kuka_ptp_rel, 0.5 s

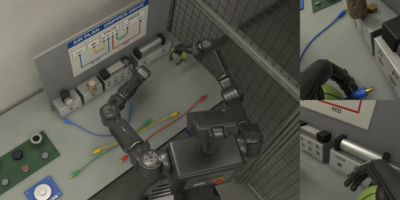R joints 66 11 -27 42 70 -74 -21, 659 -79 136, -21 41 -89, 79 60 9, 30, tips 15 25 124, 24 70 125, 6 70 125, -10 40 66, -21 39 59. L joints 75 24 -86 72 59 -105 171, 573 218 51, 34 -6 -94, 47 -86 22, 9, tips 15 -35 125, 24 -60 126, 6 -59 125, -10 -43 56, -22 -42 51. Torso joints 465. Base. Camera -437 437 1856, 45 -17 -88, -23 -97 6

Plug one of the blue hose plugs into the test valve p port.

R: PTP_REL {A1 -0.11, A2 0.06, A3 -0.02, A4 0.33, A5 -0.03, A6 -0.04, A7 0.19}
R: GRIP(30.3)
L: PTP_REL {A1 2.21, A2 -5.60, A3 1.91, A4 -17.63, A5 3.23, A6 0.26, A7 -11.48}
L: GRIP(0.3)
L: SET_thumb({thumb_x -0.9, thumb_y 5.2, thumb_z 2.2})
L: SET_index({index_x -0.3, index_y -1.0, index_z 1.2})
L: SET_middle({middle_x 0.4, middle_y -2.0, middle_z 1.1})
L: SET_ring({ring_x 0.1, ring_y 1.1, ring_z 2.2})
L: SET_little({little_x 0.6, little_y 1.0, little_z 2.1})
